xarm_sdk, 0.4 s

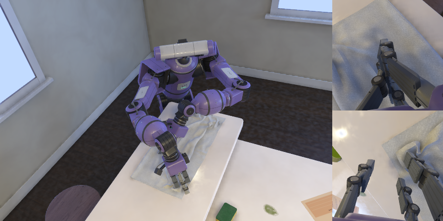R 807 -285 45, 29 15 -95, -96 2 -29, 51. L 584 -303 42, 22 -62 -75, -94 -34 0, 0. Camera 1471 -482 1111, -73 18 -66, 32 94 -10
right.set_servo_cartesian([807.1, -284.6, 45.4, -163.1, 8.4, -88.8])
right.set_gripper_position(338)
left.set_servo_cartesian([583.6, -303.3, 42.0, 179.7, -41.4, -69.7])
left.set_gripper_position(0)

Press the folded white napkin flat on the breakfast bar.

right.set_servo_cartesian([807.1, -285.0, 36.5, -163.1, 8.4, -88.8])
left.set_servo_cartesian([584.4, -304.3, 34.9, 179.8, -41.9, -70.1])
